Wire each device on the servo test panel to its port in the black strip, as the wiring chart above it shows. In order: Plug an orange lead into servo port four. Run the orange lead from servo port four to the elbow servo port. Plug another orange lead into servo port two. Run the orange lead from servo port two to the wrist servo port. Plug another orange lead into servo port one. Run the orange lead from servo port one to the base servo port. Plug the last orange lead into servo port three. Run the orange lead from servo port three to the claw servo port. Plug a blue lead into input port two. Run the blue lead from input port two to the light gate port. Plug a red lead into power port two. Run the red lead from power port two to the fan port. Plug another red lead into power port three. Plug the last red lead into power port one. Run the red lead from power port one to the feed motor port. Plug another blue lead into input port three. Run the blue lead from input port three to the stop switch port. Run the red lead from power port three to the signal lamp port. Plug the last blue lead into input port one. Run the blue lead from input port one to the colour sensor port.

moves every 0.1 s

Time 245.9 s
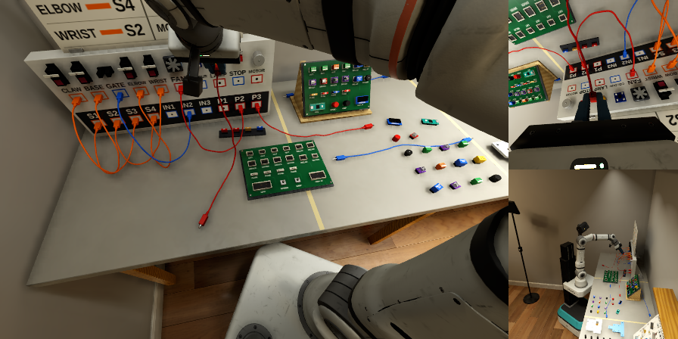C555 R479567362501579561400500502012e541512258 E521556

R511552524498496500500
R507553521499493500500
R501555518500492500500
R492555512501491500500
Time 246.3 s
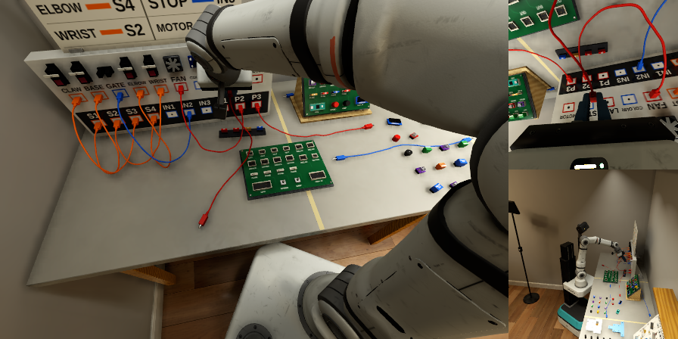C555 R482589371497581559400500495012e536513265 E521556

R485553507502490500500
R483544508502491500500
R485534511502493500500
R490521513
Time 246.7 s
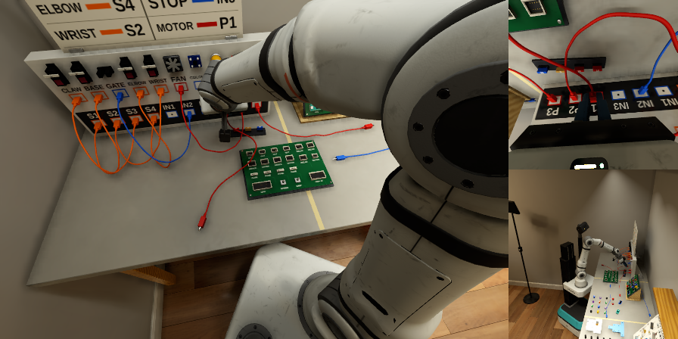C555 R476607375490579560401501483012e530515274 E521556

R495512511
R498504507500499501500
hold
hold
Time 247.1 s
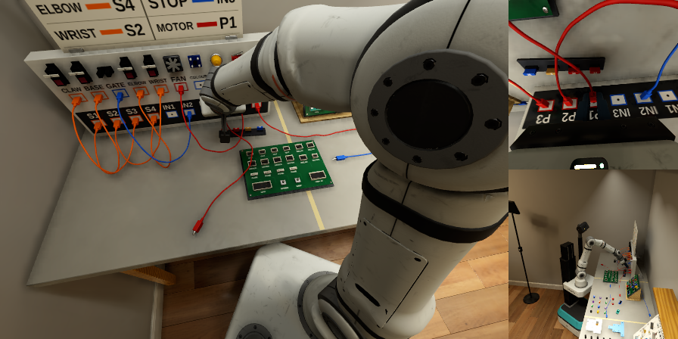C555 R475610378488579560402500481012e528516277 E521556

hold
hold
hold
hold
hold
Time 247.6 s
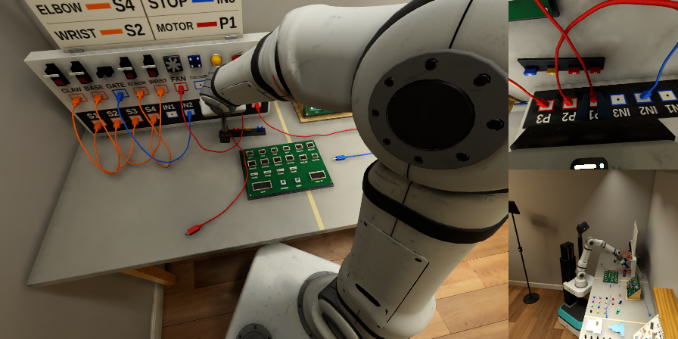C555 R475610378488579560402500481012e528516277 E521556

R500500501500501499500
R499500502
R499501504
R499502505
